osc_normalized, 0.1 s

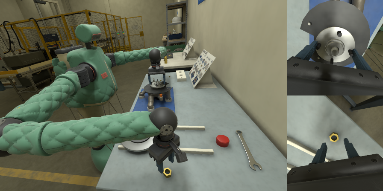R 689 -653 66, 0 0 -100, -61 -80 0, 50. L 587 -38 153, 0 0 -100, -100 -5 0, 99. Base. Camera 729 -973 535, -24 86 -45, 97 21 -12

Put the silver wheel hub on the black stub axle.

[0.000, 0.000, 0.000, 0.000, 0.000, 0.000, 0.10, -0.001, -0.004, -0.013, 0.000, 0.000, 0.000, -0.62, 0.000, 0.000, 0.000]
